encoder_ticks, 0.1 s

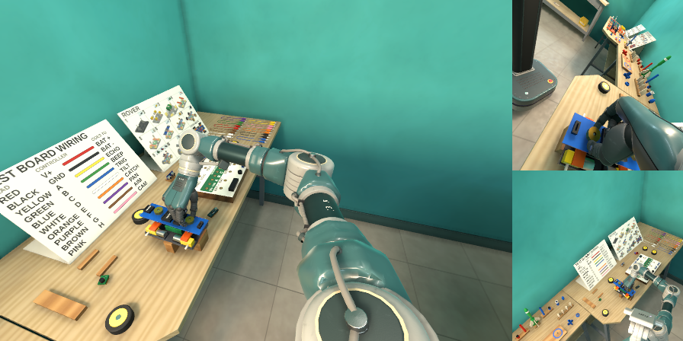R joints 67 59 -67 72 115 -90 -90, 528 -310 875, 0 0 -100, -19 98 0, 10, tips 15 29 124, 15 63 125, 7 44 69, -10 40 61, -21 39 55. Torso joints 646. Base. Head -53 37. Camera 106 -75 1382, 48 -64 -60, -80 -60 0
2813,2715,1288,2864,3351,1027,1022,10,15,29,124,15,63,125,7,44,69,-10,40,61,-21,39,55,646,0,0,2048,1441,2464

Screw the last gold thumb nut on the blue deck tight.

2811,2720,1289,2869,3353,1027,1022,0,17,47,119,18,46,119,7,44,67,-10,40,59,-21,39,53,646,0,0,2048,1443,2464
